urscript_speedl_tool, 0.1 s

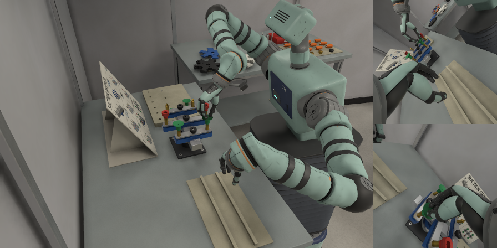R 61 574 850, 0 100 0, -93 0 -37, 5, tips 12 31 104, 18 48 105, 4 48 105. L 111 611 584, -1 100 0, 31 0 -95, 36, tips 13 -15 104, 18 -64 105, 3 -63 105. Base. Camera 750, -2 58 81, 100 3 0

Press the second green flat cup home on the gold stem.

speedl(in_tool([0.003, 0.002, -0.019, 0.00, 0.00, 0.00]), a=5) # right
rq_move(238) # right
set_thumb([0.000, 0.000, 0.000]) # right
set_index([0.000, 0.000, 0.000]) # right
set_middle([0.000, 0.000, 0.000]) # right
speedl(in_tool([0.000, 0.000, 0.000, 0.00, 0.00, 0.00]), a=5) # left
rq_move(141) # left
set_thumb([0.000, 0.000, 0.000]) # left
set_index([0.000, 0.000, 0.000]) # left
set_middle([0.000, 0.000, 0.000]) # left
set_base([0.000, 0.000, 0.00])
